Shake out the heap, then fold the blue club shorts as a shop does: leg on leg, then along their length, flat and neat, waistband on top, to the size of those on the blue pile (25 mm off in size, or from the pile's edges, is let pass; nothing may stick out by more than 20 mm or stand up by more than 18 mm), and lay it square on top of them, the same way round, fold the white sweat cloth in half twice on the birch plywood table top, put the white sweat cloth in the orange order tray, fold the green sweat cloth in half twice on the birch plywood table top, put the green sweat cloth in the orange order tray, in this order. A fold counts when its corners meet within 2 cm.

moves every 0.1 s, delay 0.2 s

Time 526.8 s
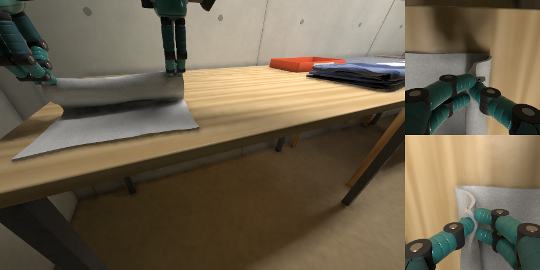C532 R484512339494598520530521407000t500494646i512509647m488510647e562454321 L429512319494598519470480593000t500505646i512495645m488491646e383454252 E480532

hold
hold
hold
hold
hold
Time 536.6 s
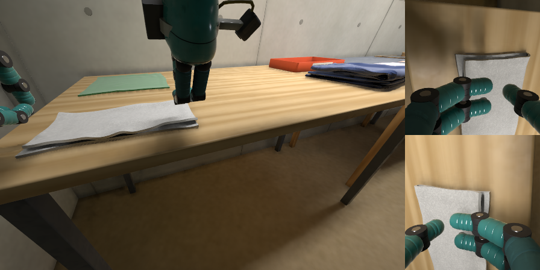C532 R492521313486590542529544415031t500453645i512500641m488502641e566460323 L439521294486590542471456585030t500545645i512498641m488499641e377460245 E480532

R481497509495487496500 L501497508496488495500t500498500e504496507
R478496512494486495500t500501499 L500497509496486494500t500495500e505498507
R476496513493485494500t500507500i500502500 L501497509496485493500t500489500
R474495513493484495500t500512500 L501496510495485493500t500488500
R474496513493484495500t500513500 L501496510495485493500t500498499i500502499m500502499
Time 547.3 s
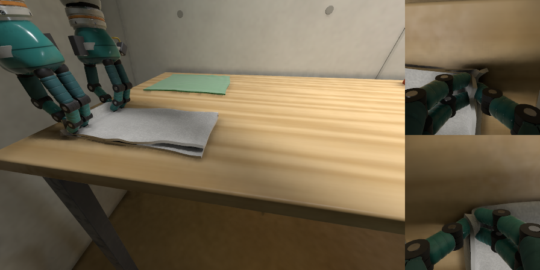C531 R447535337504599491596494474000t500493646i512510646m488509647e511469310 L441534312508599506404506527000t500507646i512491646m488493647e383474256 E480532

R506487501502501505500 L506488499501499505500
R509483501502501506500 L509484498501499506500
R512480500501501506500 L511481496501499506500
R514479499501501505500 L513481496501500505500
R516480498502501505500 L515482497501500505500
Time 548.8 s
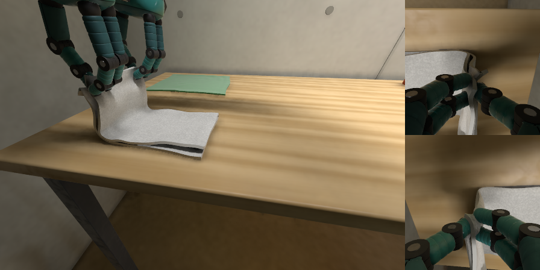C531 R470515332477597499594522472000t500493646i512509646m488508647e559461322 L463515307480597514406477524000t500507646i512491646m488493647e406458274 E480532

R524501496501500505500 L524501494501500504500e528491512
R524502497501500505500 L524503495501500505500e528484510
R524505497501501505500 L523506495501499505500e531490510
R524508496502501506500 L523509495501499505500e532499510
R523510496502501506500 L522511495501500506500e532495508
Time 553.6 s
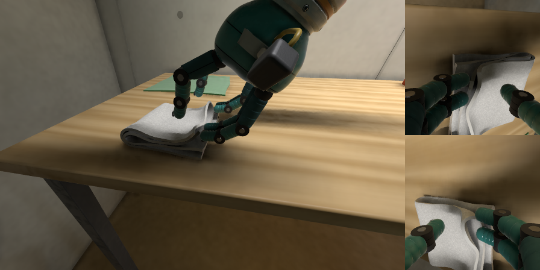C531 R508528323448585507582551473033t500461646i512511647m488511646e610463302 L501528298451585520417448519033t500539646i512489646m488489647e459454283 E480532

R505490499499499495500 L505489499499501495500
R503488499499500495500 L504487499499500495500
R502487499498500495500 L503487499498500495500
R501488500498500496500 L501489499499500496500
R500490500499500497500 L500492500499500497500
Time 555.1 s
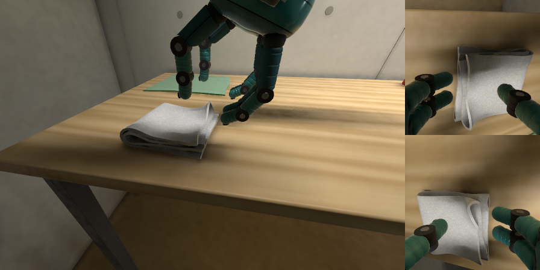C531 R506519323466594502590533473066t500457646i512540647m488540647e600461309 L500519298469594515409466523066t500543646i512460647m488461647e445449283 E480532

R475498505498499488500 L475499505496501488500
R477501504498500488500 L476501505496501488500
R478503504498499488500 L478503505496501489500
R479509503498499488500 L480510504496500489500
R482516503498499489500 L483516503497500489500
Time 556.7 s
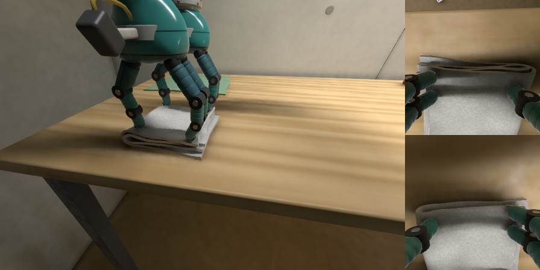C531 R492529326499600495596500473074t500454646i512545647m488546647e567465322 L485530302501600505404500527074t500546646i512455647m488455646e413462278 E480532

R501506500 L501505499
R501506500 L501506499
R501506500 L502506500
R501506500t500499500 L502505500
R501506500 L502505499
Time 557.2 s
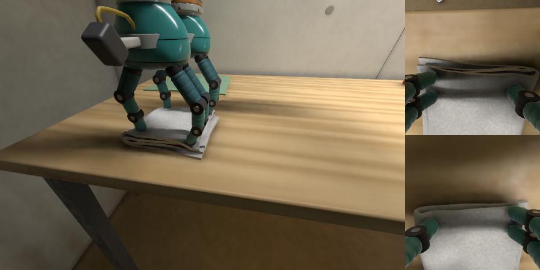C531 R492532326499600495596500473074t500454646i512545647m488546647e567467322 L486532302501600505404500527075t500546646i512455647m488455646e414463278 E480532

R502507500 L501507499
R502508500 L502508499
R500499501 L500499500m500498501
Ri500502500 Lt500499500i500498500
Ri500503500
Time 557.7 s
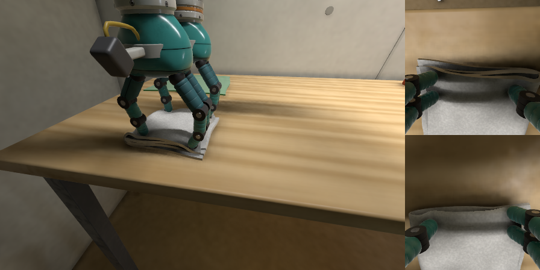C531 R493533326499600495596500474074t500453646i512544647m488545647e567467322 L486533302502600505404500527075t500548646i512456646m488456646e414464279 E480532

Li500498500m500498500
hold
hold
R502495500 L501495499t500499500
R502489499 L502488499500500501500m500498500
R502485499i500502499 L502485499
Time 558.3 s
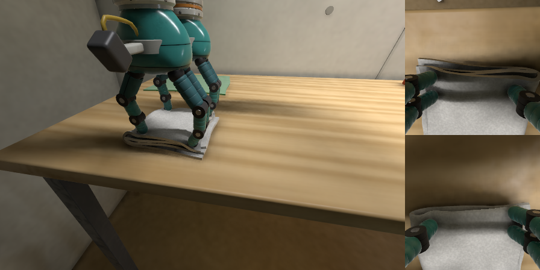C531 R492532326499600495596500474075t500453646i512545647m488546647e568467322 L486532302502600505404500526075t500547646i512455646m488455647e414463279 E480532

R501484499i500500499 L501485498i500501500m500500499
R501484499i500499500 L501484499i500501500m500501500
R502486499 L502485499
R501492500 L501491500
R500497500499500499500 L500497500
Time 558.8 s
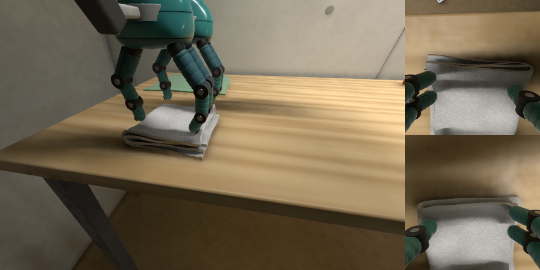C531 R493524326499600495596500473076t500453646i512546646m488546647e569463322 L487524301501600505404499527075t500546646i512454647m488454646e415458279 E480532

R500500500
R500500500500500500500
hold
R500501500 L500501501
R500507501499500500500 L500507503501500500500
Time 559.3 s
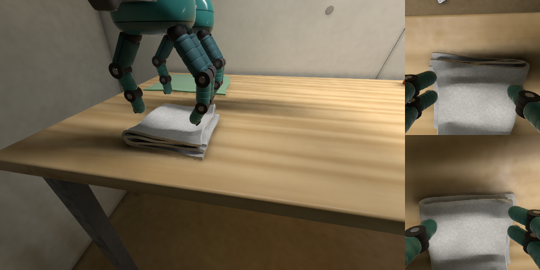C531 R494523326499600495596499473075t500453646i512546646m488546647e569462322 L487522301501600505404499526075t500546646i512454647m488454647e415458279 E480532

R500513502 L501513505502500499500
R499515503499500501500 L501516507502500499500
R499513502499500501500 L500515507
R500508501499500501500 L500510504501500500500
hold
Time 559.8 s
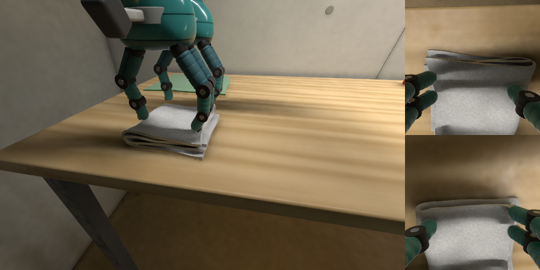C531 R493528327498600493596500473075t500453646i512546646m488546647e569466322 L487528303502600507404500526075t500546646i512454647m488454647e415462279 E480532

hold
hold
R500501500
R500503500 L500502499
R500504500 L500504499
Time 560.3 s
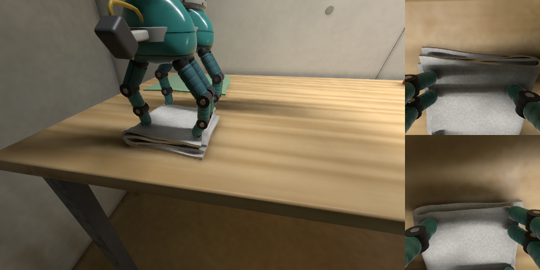C531 R493529327498600493596500473075t500453646i512546646m488546647e569466322 L487530304502600508404499526075t500546646i512454647m488454647e415462279 E480532

R500504500 L500505499
R500505500 L500504500
R500505500 L500504500
R500505500 L500505500
R500505500 L500505499
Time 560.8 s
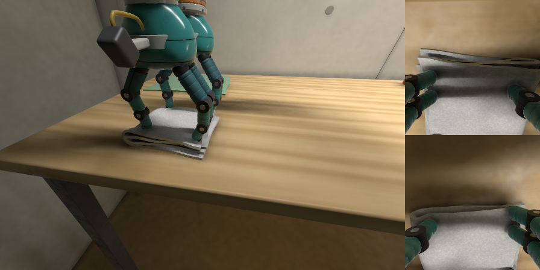C531 R494532327498600493596500473075t500453646i512545646m488546647e569467322 L487532304502600508404499526075t500546646i512454647m488454647e415464279 E480532

R500505500500500499500 L500505499
R500499500500500500500m500499500 L500499500t500501500
Rt500501500
R500499500500500500500
hold
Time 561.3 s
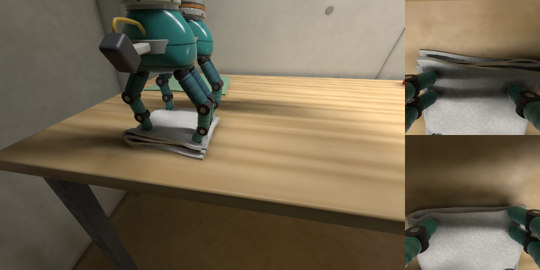C531 R494532327498600493596500473075t500453646i512545646m488546647e569468322 L487532304502600508404500526075t500547646i512455646m488454647e415464279 E480532

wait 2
L499501500
R500501501
L500501499499500500500
R500502500t500500499 L500502498
L499502498500500500500
R500501501m500499499 L499501497
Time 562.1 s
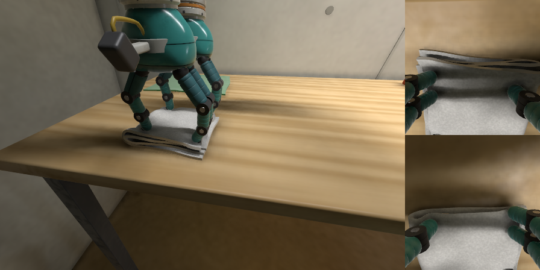C531 R493532327498600492596500474075t500454646i512545646m488546647e568468322 L487532303502600507404500526075t500547646i512455646m488454647e415464279 E480532

L499501496
R500501501 L499502497
R500502501t500500501m500499500 L499502497t500499500
Ri500501500 L499501496
R500501501 L499502496
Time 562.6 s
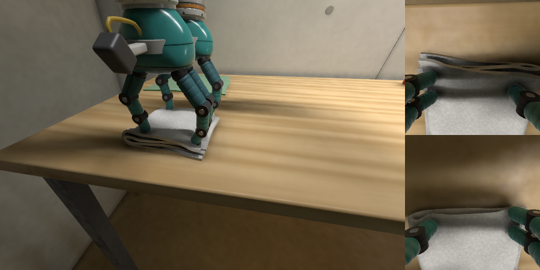C531 R493532327498600492596500474075t500454645i512545646m488546646e568468322 L487532302502600508404500526076t500547646i512455646m488454647e414464279 E480532

Rm500498501 Li500500501
Lm500501500
hold
Lm500501499
R501499501 L500499499
R501493501 L500494499
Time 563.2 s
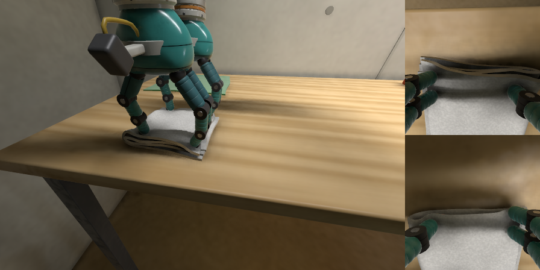C531 R493533327498600492596500474075t500454646i512545646m488545647e568468322 L487532301502600508403500526075t500547645i512455647m488455646e414464278 E480532

R500487501 L500488499
R500484500 L500485499i500500499
R500484499m500501500 L500485499m500500501
R500484499500499499500 L500485500m500499501
R500485500 L500486500
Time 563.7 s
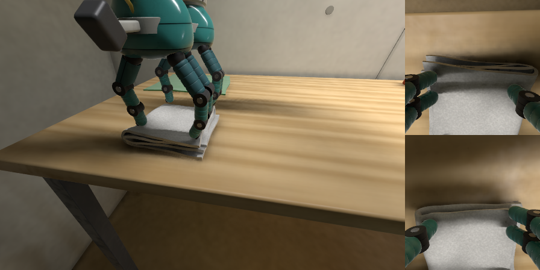C531 R494525327498600493596500474074t500453646i512546646m488544647e569465322 L487526301502600508404500526074t500546646i512455647m488455646e413461278 E480532

R500491500 L500492500
hold
hold
R497500499t500501500i500498500m500499500 L493495500499503501500
R494499498501500499500t500509500i500490500m500490500 L484488501499505502500
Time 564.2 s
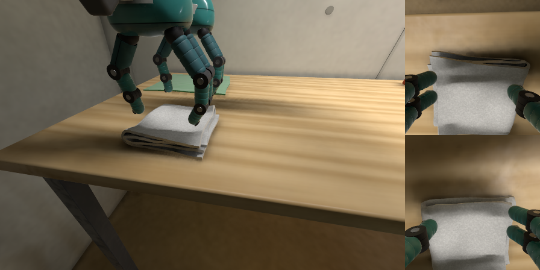C531 R494522327499600493597499474075t500453646i512546646m488545647e569463322 L486523301502600507404500527075t500546646i512455646m488454647e413459278 E480532

R491499498502500497500t500512500i500488500m500488500 L475481501498508503500
R489499497502501497500t500512500i500488500m500488500 L469478499498510504500
R488499496502501497500t500512500i500488500m500488500 L464477498497511505500
R488499495502500496500t500504499i500497499m500497499 L461477497497512505500e477483483
R488499495502500496500t500514497i500489498m500489498 L459479496499512504500e473485479
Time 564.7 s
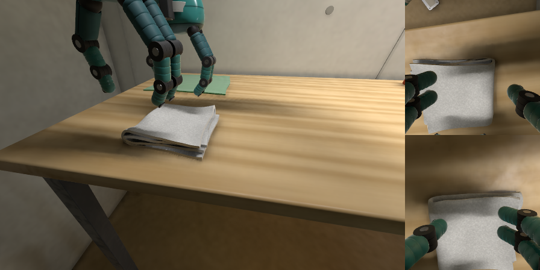C531 R489522326503600495596496473047t500467646i512532647m488531647e562462322 L473513301497600504409495541075t500546646i512455646m488454647e404453273 E480532

R488500495502500496500t500502500i500499500m500499500 L459481494501512503500e472487476
R488501494501500497500t500511497i500491498m500491498 L459483493501513502500
R488500494500500497500t500498501i500500501m500500501 L458483493501513502500
R489502494499500497500t500507499i500495500m500495500 L457485491501512502500
R489503495499500497500t500495502i500502501m500503501 L456484490501512502500
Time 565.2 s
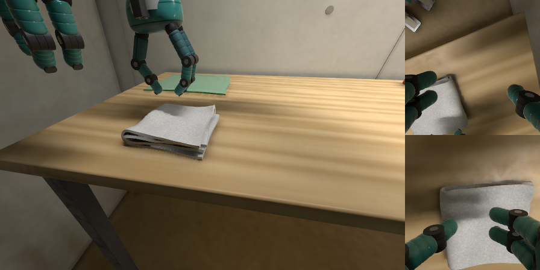C531 R483521323510599497596490473028t500478644i512523645m488523645e552462323 L450502298493600507422490561075t500546646i512455646m488454647e388447259 E480532

R489504494499500497500 L456485488501512502500
R489505494499500497500t500495501 L455487486502512502500e476493457
R490506494500500497500 L455489485502513502500e479493455
R490506494500501497500 L455490484501513502500
R491507494499501497500 L459493485501511502500
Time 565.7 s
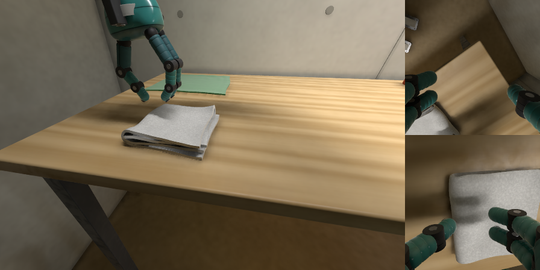C532 R477524320516599496595484474034t500474645i512525646m488525646e543463322 L425495292492599512438486577075t500546646i512455646m488454647e373444236 E480532

R492506494499500497500 L464494486501509502500
R495505496 L473496489501507501500
R496503497500500499500 L482497492501505501500
R498502499 L491499496500503501500
hold
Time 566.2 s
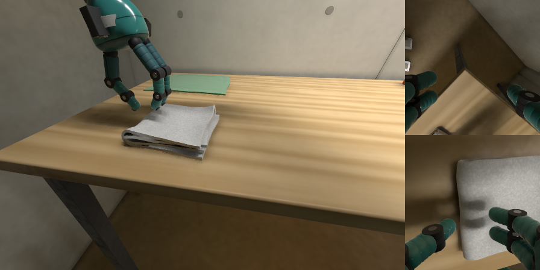C531 R473527317520598495594479473035t500474645i512525646m488526646e536465320 L408492285492598515452483586075t500546646i512455646m488454647e368443217 E480532

hold
hold
hold
R500502500
R500505500
R500506500
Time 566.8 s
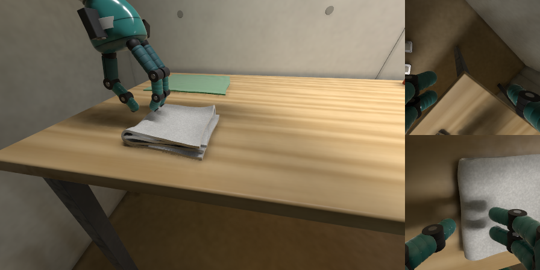C531 R473527317520598495594479473035t500474645i512525646m488526646e536465320 L407492285491598515453483586075t500546646i512455646m488454647e367443217 E480532

R500505500
R500504500
R500505500
R500505500
R500505500
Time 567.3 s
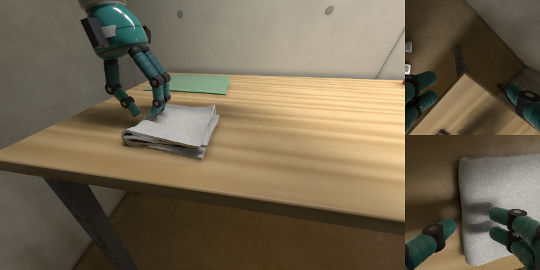C531 R473530317520598494594479473035t500474645i512525646m488526646e536466320 L407492285491598515453483586075t500546646i512455646m488454647e367443217 E480532

R501505500
R501505500
R500505500
R500505500
R500505500
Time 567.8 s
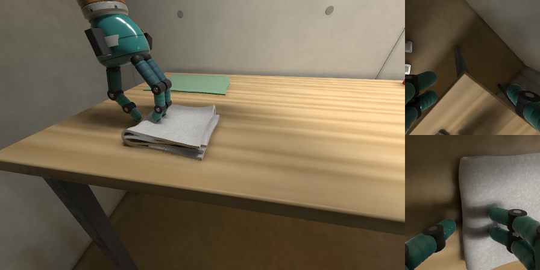C531 R473532317520598495594479473035t500474645i512525646m488526646e536468320 L408492285491598515453483586075t500546646i512455646m488454647e367443217 E480532

R500505500
R500506500i500501501
R500506500
R500500500
R501499500m500499501
